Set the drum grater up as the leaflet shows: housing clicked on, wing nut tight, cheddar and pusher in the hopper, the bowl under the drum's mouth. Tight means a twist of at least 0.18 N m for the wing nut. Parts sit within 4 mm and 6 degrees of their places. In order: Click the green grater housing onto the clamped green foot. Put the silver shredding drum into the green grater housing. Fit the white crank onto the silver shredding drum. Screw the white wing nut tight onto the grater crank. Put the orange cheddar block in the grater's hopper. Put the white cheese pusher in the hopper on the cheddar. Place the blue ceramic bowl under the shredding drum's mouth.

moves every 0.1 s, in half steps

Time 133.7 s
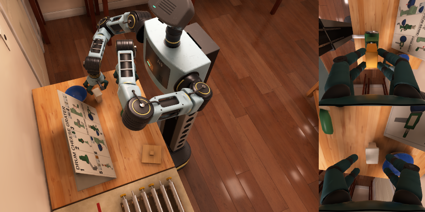C559 R440794453494600508417500444060t519462631i519538631m481537631r481462631e451751524 L482746430504600499407504464022t518518631i519480631m481481631r481519631e500691358

L504520499
L504516499
hold
hold
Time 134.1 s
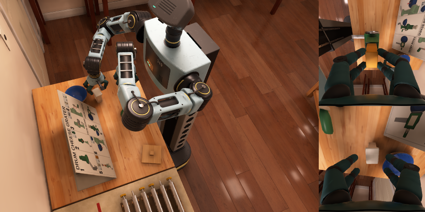C559 R440794453494600508417500444060t519462631i519538631m481538631r481462631e451751524 L482749430504600499407504464022t518518631i519480631m481481631r481519631e499692358

hold
hold
L504520499
L502540500
L504556499
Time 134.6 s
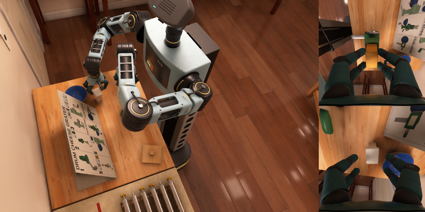C559 R440794453494600508417500444060t519462631i519538631m481537631r481462631e451751524 L482751430504600499407504464022t518518631i519480631m481481631r481519631e499693358

L504560499
L504544499
L504526499
hold
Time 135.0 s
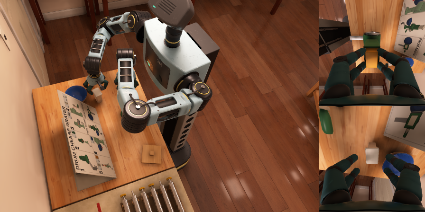C559 R440794453494600508417500444060t519462631i519538631m481537631r481462631e451751524 L482759430504600499407504464022t518518631i519480631m481481631r481519631e498696359

hold
hold
R502516502 Lt500490497i500516494m500515494r500486494
R500532502 Lt500497499i500506498m500505498r500495498
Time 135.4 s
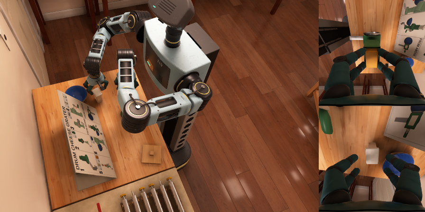C559 R440795453494600508417500444060t519462631i519538631m481537631r481462631e451751524 L482759430504600499407503464022t518519631i519480631m481481631r481519631e498696359

R499554504502502500500 Lt500501500i500499500m500499500r500501500
R499562504 L502500498t500503500i500497500m500497500r500503500
R499556504 L501488496t500505500i500495500m500495500r500505500
R500540502 L502472491502502502500t500515500i500485499m500485500r500515500
